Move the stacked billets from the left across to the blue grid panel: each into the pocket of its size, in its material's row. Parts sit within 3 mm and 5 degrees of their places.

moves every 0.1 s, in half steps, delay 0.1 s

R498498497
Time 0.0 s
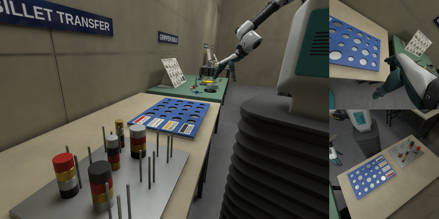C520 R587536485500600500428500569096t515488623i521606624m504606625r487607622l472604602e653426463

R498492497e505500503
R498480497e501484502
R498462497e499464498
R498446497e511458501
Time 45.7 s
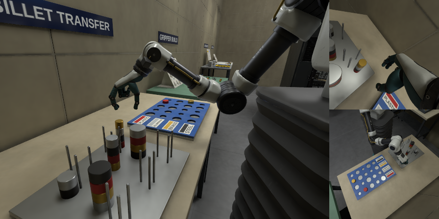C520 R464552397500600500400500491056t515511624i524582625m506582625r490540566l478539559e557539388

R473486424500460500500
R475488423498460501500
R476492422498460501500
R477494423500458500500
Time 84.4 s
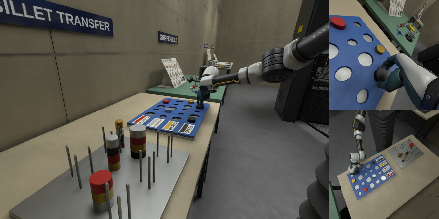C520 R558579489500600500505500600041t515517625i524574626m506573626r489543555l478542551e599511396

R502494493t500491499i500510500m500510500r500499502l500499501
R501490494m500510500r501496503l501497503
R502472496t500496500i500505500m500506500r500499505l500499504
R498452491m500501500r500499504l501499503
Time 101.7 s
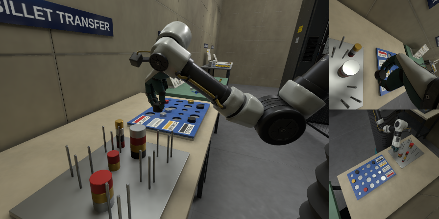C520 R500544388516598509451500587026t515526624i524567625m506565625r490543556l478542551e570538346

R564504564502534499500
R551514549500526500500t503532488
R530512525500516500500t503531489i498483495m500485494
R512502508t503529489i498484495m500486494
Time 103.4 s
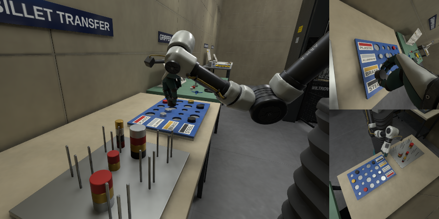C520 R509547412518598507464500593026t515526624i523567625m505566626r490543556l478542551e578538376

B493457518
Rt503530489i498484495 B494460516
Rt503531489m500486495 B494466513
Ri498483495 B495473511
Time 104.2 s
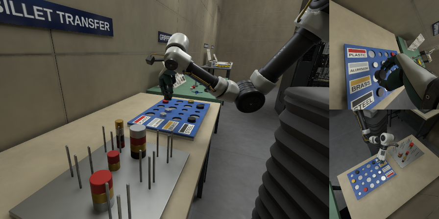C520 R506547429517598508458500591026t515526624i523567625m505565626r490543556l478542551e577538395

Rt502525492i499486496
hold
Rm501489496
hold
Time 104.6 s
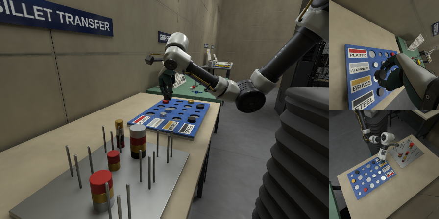C520 R506547428517598508458500591026t515525624i524567625m505565625r490543556l478542551e577538395

hold
Rt502524492i497487496
hold
Rt502523493m499489496
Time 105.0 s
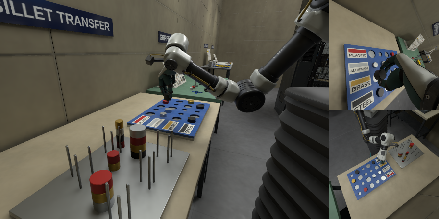C520 R506547429517598508458500591026t515526624i524567625m507566626r490543556l478542551e577538395

Rt502525492m499489495
Rt502527491i498486496m499488495
hold
hold
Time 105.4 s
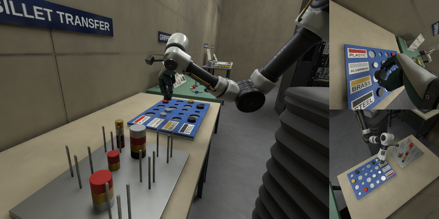C520 R506547429517598508458500591026t515526624i524567625m506566626r490543556l478542551e577538395

Rt502528490i498485495m500487494
hold
R503492510500504500500
R502486532500510500500t503528490m500487495
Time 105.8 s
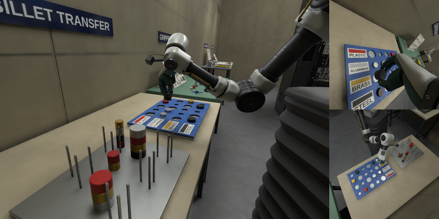C520 R506547429517598508458500591026t514526624i524567625m506566625r490543556l478542551e577538395

R504488563500520500500
R507498589500528500500
R513508602500534500500
R518514606501536502500
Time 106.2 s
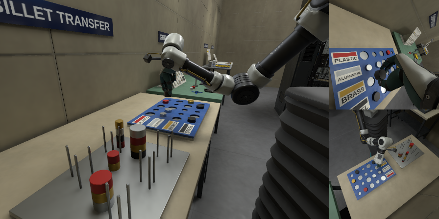C520 R507547445519598504475501597026t514526624i524567625m507566626r490543556l478542551e577532408

R525518603501538502500
R534522601503538500500
R540522596503538500500
R545520592500538500500
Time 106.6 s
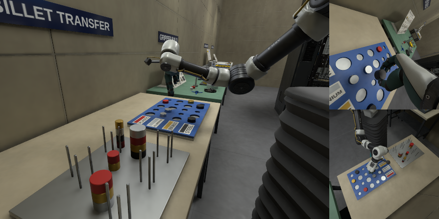C520 R513552465519598500501500600026t514526624i524567625m507566626r490543556l478542551e579525419

R551520590500538500500
R556520583501538502500
R565522579503538500500
R570520572502538499500
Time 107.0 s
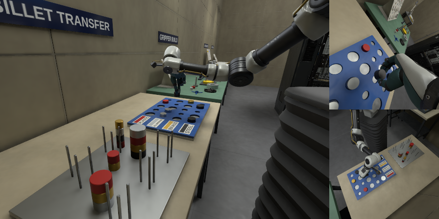C520 R524557483518598495527500596025t514526624i524567625m507565625r490543556l478542551e582519427

R579520567502538499500t505528491
R584520564500538500500
R590520559500538500500
R595520555500538500500t504526491m499489495
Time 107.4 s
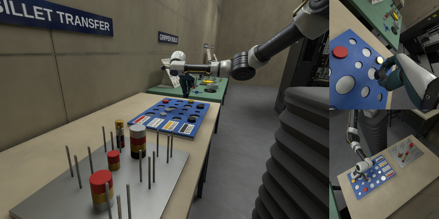C520 R538562494517598490548500588025t515526624i524567625m507565625r490543556l478542551e586515431

R599524547502538499500t503525492i497486496m499489496
R599526541503534500500t503524492m499490496
R590530533500530500500
R571530522500522500500t502524492
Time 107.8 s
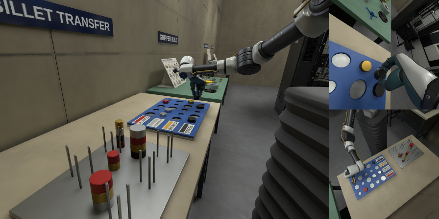C520 R558569505513598487570500572026t516526624i523568625m506565625r490543556l478542551e596509438

R546528509500516500500
R521520501t502526491i498485495
R505512496
R499504496
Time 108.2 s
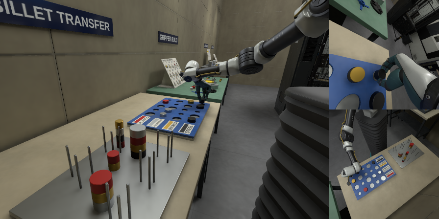C520 R564575507512598486575500566026t516526624i523568625m506565625r490543556l478542551e595510437

R501500494i499484495m500489495
Rt502527490m500488495
hold
hold
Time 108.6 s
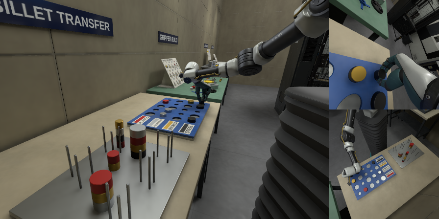C520 R564575506513598486575500567025t516526624i525568625m507565625r490543556l478542551e595510437

Ri497484495
Rt502528490
hold
R502492493
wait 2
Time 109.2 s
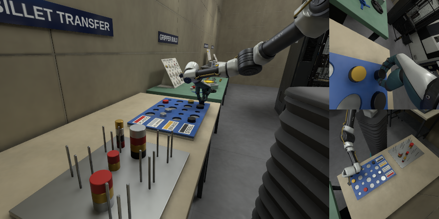C520 R564575506512598486575500567025t516526624i524568625m507565625r490543556l478542551e595510437

hold
Rt502527491m499489496
R505494493
R508496491
R509496493
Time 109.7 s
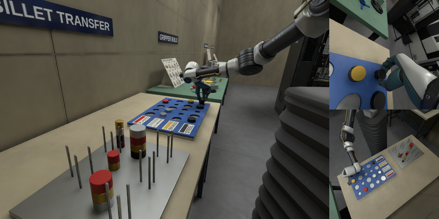C520 R564575506513598486575500567025t515526624i524568625m506565625r490543556l478542551e597510438

R505498493
R502502496t502526491i498485495
R501506494
R502506496
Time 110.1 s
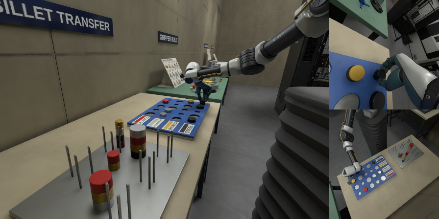C520 R565576506513598486575500567025t515526624i524568625m506565625r490543556l478542551e596511437

R502506496
R502504496
R502502496
hold
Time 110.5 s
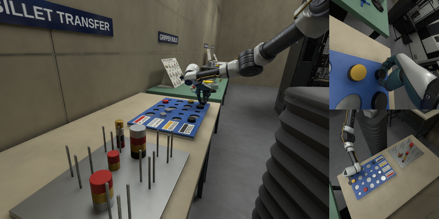C520 R565578506513598486575500567025t515526624i524567625m506565625r490543556l478542551e595512436

hold
hold
Rt501515496i499491498m500494498
Rt500501500i500499500m500499500
R503492495t500498500i500502500m500502500
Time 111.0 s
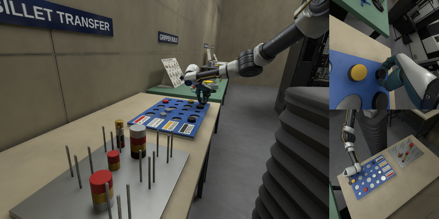C520 R565579506513598486575500567026t515526624i524568625m506565626r490543556l478542551e595512436

Rt500496500i500504500m500504500
Rt500492500i500509500m500511500r500499502l500499501
R501490494t500482500i499518500m500519500r500499504l501498503
R498472494t500486500i499513500l501497504
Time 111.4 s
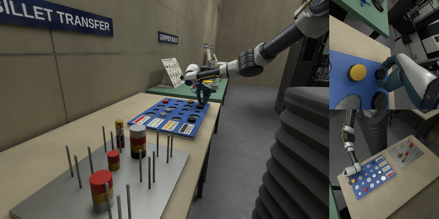C520 R565578505513598486575500567039t515519624i524574625m506573626r490542557l478541552e596512436

R494452492500496500500t500492500m500509499r500499506l501499505
R477444475501484502500
R460452453502472503500r500499505l500499503
R446464438502464503500r500500502l500500502
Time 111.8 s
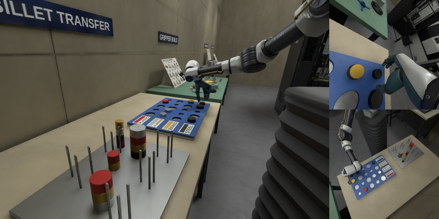C520 R562571503513598487570500571062t515508624i523585625m506585625r490541563l479540557e604504442

R441474432502460503500r500500502l500500502
R437482430501458504500
R438486429501458504500
R440486431501460504500
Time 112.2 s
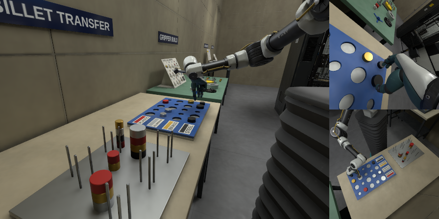C520 R550566490513599493548500588062t515508624i523585625m506585625r490540565l478539559e607502443

R442486431501460504500
R442486431501458504500
R442486431501458504500
R444488430499458506500
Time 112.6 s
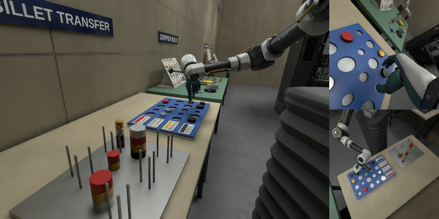C520 R538564477512599498521500598062t515508624i523585625m506585625r490541566l478539559e608509440

R446488428499460506500
R448488429499460506500
R447486427499458506500
R447486427499458506500
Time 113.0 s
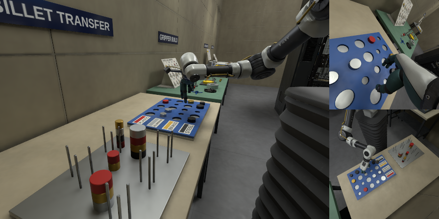C520 R528562464509600501494500600062t515508624i523585625m506585625r490541566l478539559e606518433

R450486427498458504500
R453488428498458504500
R451488426498458504500
R454488426498460504500
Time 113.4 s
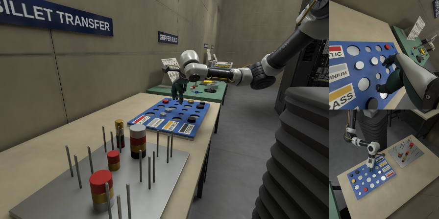C520 R518560450506600502465500594062t515508624i523585625m506585625r490541566l478539559e603527425

R453488425498460504500
R456486425498458504500
R456486425497458505500
R459486426497458505500
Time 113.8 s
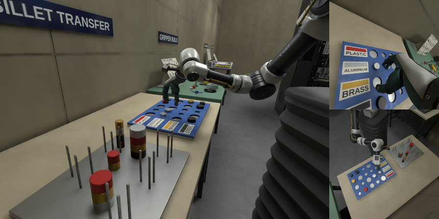C520 R508558436503600502440500580062t515508624i523585625m506585625r490541566l478539559e598534415

R459486423497458505500
R461488422497458502500
R461488422497460502500
R462486423495460504500
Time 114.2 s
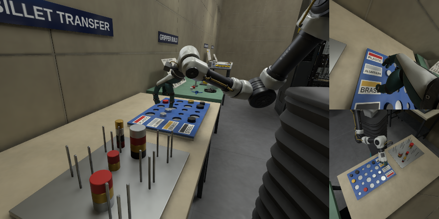C520 R500556421500600500420500560062t515508624i523585625m506585625r490540566l478539559e593539404

R463486422495458504500
R466486422494458502500
R468488421496458501500
R466486419496458501500
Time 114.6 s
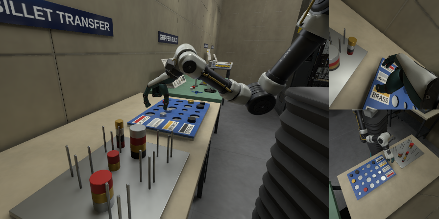C520 R492554406499600497406500535062t515508624i523585625m506585625r490541566l478539559e586542394

R468486418494460502500
R468486418494460502500
R471488418496460501500
R471486418496458501500
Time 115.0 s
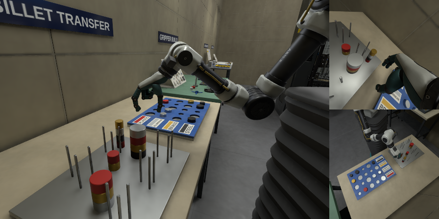C520 R486552390500600494400500508062t515508624i523585625m506585625r490541566l478539559e578542384

R472486417494458499500
R475490417494458499500
R475494417494458499500
R476498415494458499500
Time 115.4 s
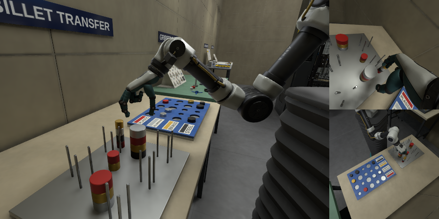C520 R480550374502600491402500479062t515508624i523585625m506585625r490540566l478539559e570539374

R476498415494460499500
R477498413496460498500
R480500414496460498500
R481504412496458498500
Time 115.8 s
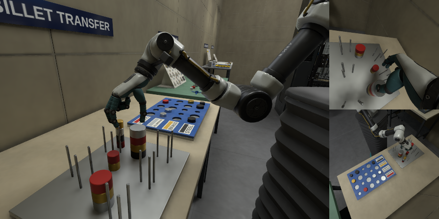C520 R475550358506599489412501453062t515508624i523585625m506585625r490541566l478539559e562534365

R481506412496458498500
R483506411496460498500
R485508410496460498500
R486512409496458498500
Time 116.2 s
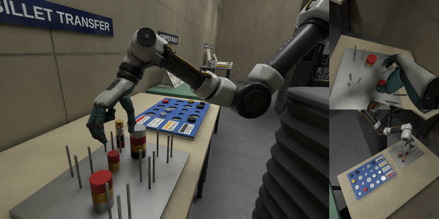C520 R471552343511599489426500432062t515508624i523585625m506585625r490541566l478539559e556529358

R486514414498460497500
R489522425498466497500
R492528442499474498500
R499526467
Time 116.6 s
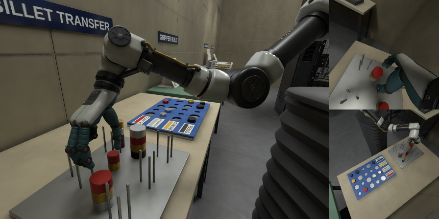C520 R468557325517598491449501414062t515508624i523585625m506585625r490541566l478539559e547518350

R502516486
R503510498498500501500
R502506499
hold
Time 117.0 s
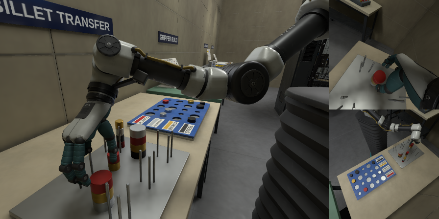C520 R468560322517598491453500412062t515508624i523585625m506585625r490541566l478539559e547518350

hold
hold
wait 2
R504498502
hold
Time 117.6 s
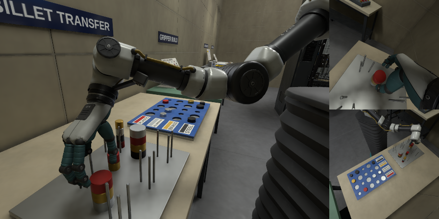C520 R468561322517598491453500412062t515508624i523585625m506585625r490541566l478539559e547518350

hold
hold
R503512498t500506500i500494500m500494500
R503524498t500512500i500488500m500488500
R503528498t500512500i500488500m500488500
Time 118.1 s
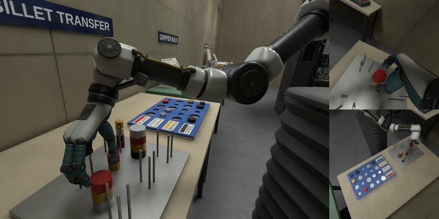C520 R468562322517598491453500412060t515509624i523584625m506584625r490541566l478539559e547518350

R502518499t500511500i500493500m500490500
Rt500498500i500498500m500501500
Rt501515497i499492499m500494498r500500499l501500499
R503502498t503532490i498484496m499485495r500500497l501500497
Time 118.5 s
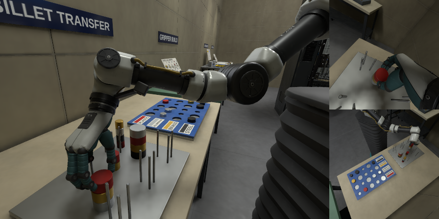C520 R468566322517598491453500412043t515517625i524574626m506575625r490541566l478539559e547519351

Rt505545482i498477493m499478492
Rt505542483r500500497
R503496500t505544482i498475493m499477492r500500497l500500498
R505480506500502500500t504542483i497476493m500478492l501500498
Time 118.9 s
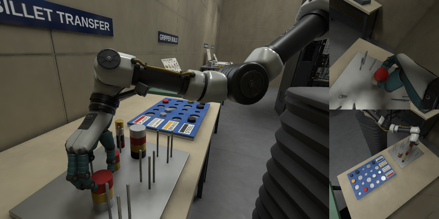C520 R468566322517598491453500412038t515521624i524573625m506573625r490540562l479539556e547519351

R507460518500506500500t504538486i497478494m500480493r500500497l500501498
R509444547501514502500t503532489i497482495m500484494r500501497l500501498
R515440577500522500500t502525493i497486497m500488496l500501498
R519446597502528499500t501517496i498490498m500491498r500501497l500501498
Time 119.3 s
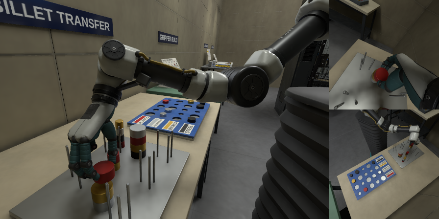C520 R469559329516598490447500415038t515520624i525573625m506573625r490541559l479540553e551523355

R521450603502530499500l500501498
R521454603500530500500t502519496i499489498r500501498
R521456606500532500500t502523495i498487498m500489497l500501499
R521466606499532498500t503530492i498484497m500486496r500501499
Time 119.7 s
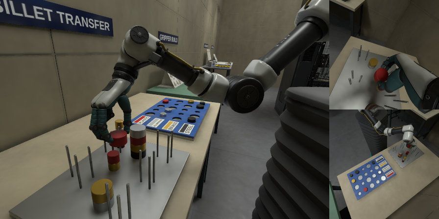C520 R472551347514598487433500426039t515519624i524573625m506573625r490542557l478541551e554528364

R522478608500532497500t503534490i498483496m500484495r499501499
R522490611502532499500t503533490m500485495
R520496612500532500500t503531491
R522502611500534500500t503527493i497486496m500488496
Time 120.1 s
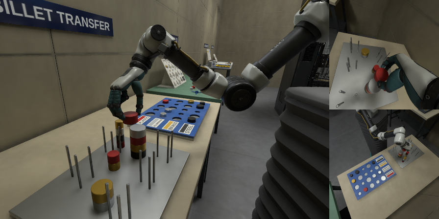C520 R476546371510598484416500445038t514519624i525572626m506572625r490543556l478542551e563532387

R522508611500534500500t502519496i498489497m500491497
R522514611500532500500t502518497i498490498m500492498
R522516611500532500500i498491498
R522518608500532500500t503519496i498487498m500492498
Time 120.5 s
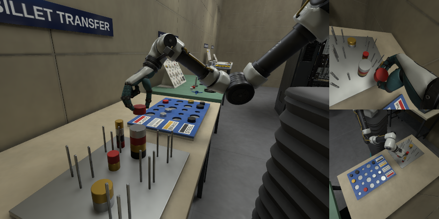C520 R480549394507598482406500465024t515528623i523567625m506567624r489543556l478542551e574531407

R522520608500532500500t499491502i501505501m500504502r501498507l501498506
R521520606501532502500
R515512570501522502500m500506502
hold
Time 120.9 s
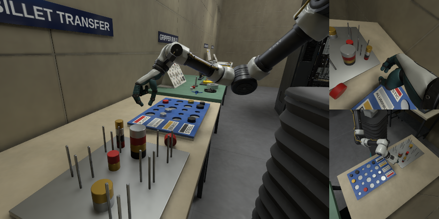C520 R484553415502598481401500487027t515526624i524568625m506568625r490541562l479540556e585525422

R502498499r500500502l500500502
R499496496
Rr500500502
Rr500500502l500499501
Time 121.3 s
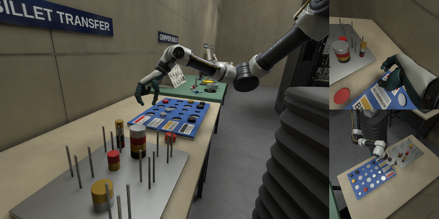C520 R485553416502598481401500488031t515524624i524569625m506570625r490541564l479540558e585525422

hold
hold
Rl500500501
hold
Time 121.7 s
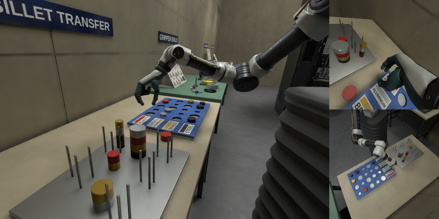C520 R485553417502598481401500488031t515524624i524569625m506570625r490541566l478539559e585525422

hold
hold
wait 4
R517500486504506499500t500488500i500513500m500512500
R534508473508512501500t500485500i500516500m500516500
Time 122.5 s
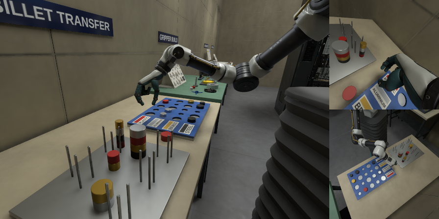C520 R485553417502598481401500488032t515523624i524570625m506570625r490541566l478539560e586525422

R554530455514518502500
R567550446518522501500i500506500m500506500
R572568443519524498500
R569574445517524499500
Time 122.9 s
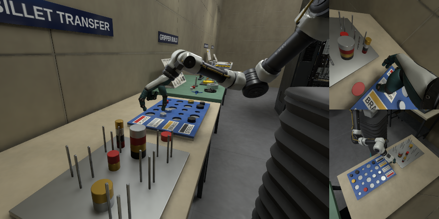C520 R495561409500600491400500501061t515509624i524585625m506585625r490541566l478539560e599536412

R552572456514520499500
R538562467512514498500
R518542483
R508526494
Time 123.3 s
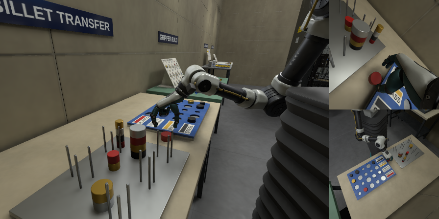C520 R505574401500600499401500514062t515509624i524585625m506585626r490541566l478539560e607545396

R499512498
R499508498
hold
R500498497
